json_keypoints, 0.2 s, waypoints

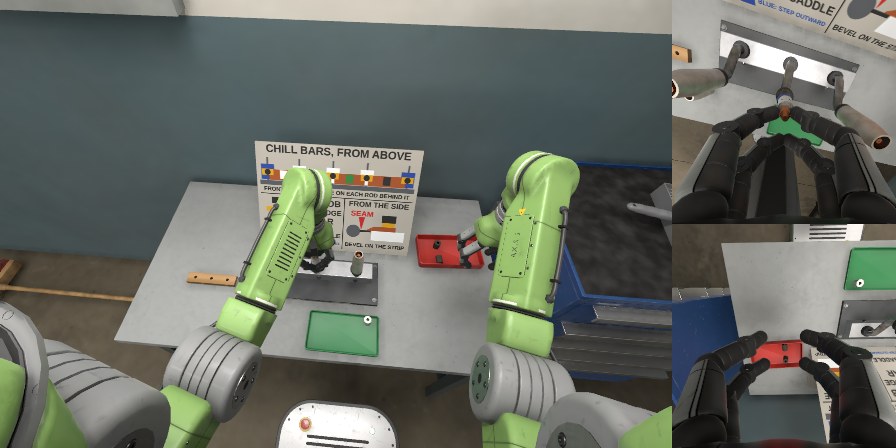R 464 -283 1042, 0 0 -100, -1 100 0, 35, tips 18 -26 146, 18 26 146, -18 26 146, -18 -25 146. L 459 89 983, 0 0 -100, 24 -97 0, 9, tips 19 13 146, 18 -12 146, -18 -5 147, -18 6 147. Base. Head 5 55. Camera 105 6 1648, 57 5 -82, 9 -100 0
{"right": {"points": [463.6, -283.5, 1161.9, 463.9, -310.9, 1041.8, 463.5, -255.4, 1042.0], "thumb": [18.3, -25.5, 146.0], "index": [18.4, 26.0, 146.2], "middle": [-18.4, 25.8, 146.5], "ring": [-18.4, -25.1, 146.2]}, "left": {"points": [459.3, 88.9, 1102.6, 462.5, 74.8, 982.6, 455.6, 102.8, 982.6], "thumb": [18.6, 13.1, 145.6], "index": [18.4, -11.7, 146.1], "middle": [-18.4, -5.2, 146.7], "ring": [-18.4, 5.6, 146.6]}, "base": [0.0, 0.0, 0.000], "head": [0.086, 0.959]}

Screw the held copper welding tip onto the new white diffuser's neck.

{"right": {"points": [463.6, -283.6, 1161.7, 463.9, -311.2, 1041.6, 463.5, -255.6, 1041.7], "thumb": [18.3, -25.6, 146.0], "index": [18.4, 25.8, 145.9], "middle": [-18.4, 25.9, 146.4], "ring": [-18.4, -25.3, 146.2]}, "left": {"points": [459.2, 91.4, 1102.4, 459.7, 81.4, 982.4, 458.1, 101.3, 982.4], "thumb": [18.2, 3.7, 141.4], "index": [20.4, 1.9, 140.8], "middle": [-18.4, 10.9, 138.7], "ring": [-18.4, -10.1, 139.4]}, "base": [0.1, 0.0, 0.000], "head": [0.087, 0.959]}
